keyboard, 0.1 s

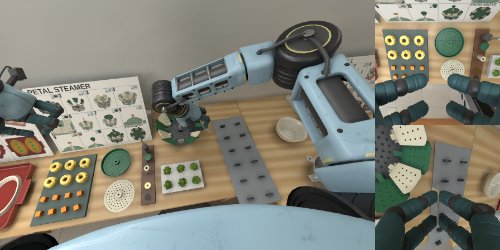R 55 469 308, 53 83 16, 79 -56 25, 0, tips 19 -6 131, 19 8 131, -19 8 131, -19 -7 131. L -365 323 192, 0 100 0, 99 0 15, 20, tips 19 18 109, 19 -18 109, -19 -18 109, -19 18 109. Base. Head -9 57. Camera 644, 0 84 54, 100 0 0

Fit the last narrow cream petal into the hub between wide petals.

R> a5 s3 q4
